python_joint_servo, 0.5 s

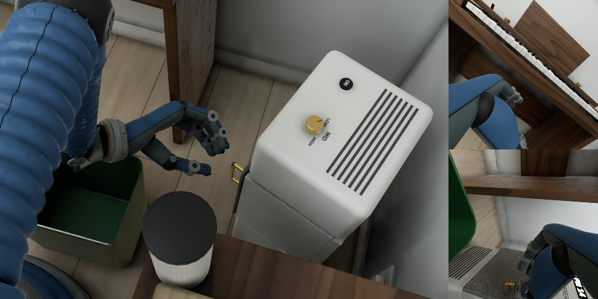R joints 88 -8 12 91 62 79 -73, 590 -372 395, -7 -86 -50, 100 -8 0, 27, tips 26 48 198, 37 101 199, 7 102 200, -22 103 194. L joints 105 22 2 122 -44 80 61, 600 180 614, 36 -87 -33, -92 -39 5, 154, tips 26 17 196, 37 -167 198, 7 -168 200, -22 -169 194. Torso joints 21. Camera 131 -488 1441, 42 7 -90, 29 -96 6
right.servo_j([1.538, -0.138, 0.202, 1.594, 1.081, 1.371, -1.280])
right.gripper.move(0.027)
right.move_thumb(0.026, 0.048, 0.198)
right.move_index(0.037, 0.101, 0.199)
right.move_middle(0.007, 0.102, 0.200)
right.move_ring(-0.022, 0.103, 0.194)
left.servo_j([1.840, 0.386, 0.034, 2.133, -0.770, 1.397, 1.072])
left.gripper.move(0.154)
left.move_thumb(0.026, 0.017, 0.196)
left.move_index(0.037, -0.167, 0.198)
left.move_middle(0.007, -0.168, 0.200)
left.move_ring(-0.022, -0.169, 0.194)
torso.move(0.021)

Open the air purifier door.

right.servo_j([1.514, -0.097, 0.160, 1.584, 1.040, 1.341, -1.256])
right.gripper.move(0.023)
right.move_thumb(0.026, 0.052, 0.198)
right.move_index(0.037, 0.098, 0.199)
right.move_middle(0.007, 0.098, 0.200)
right.move_ring(-0.022, 0.099, 0.194)
left.servo_j([1.839, 0.385, 0.034, 2.132, -0.770, 1.397, 1.072])
left.move_index(0.037, -0.167, 0.199)
